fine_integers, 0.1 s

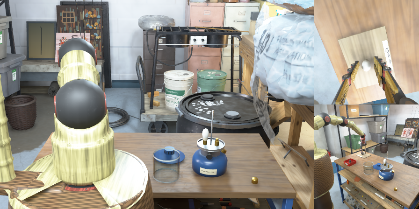R 791 252 40, 0 0 -100, -99 12 0, 48. Camera -780 -264 810, 93 9 -35, 10 -100 1
79090,25158,3998,20846,-23473,-28,4791

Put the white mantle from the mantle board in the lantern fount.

79171,25171,3858,20836,-23464,-34,2192
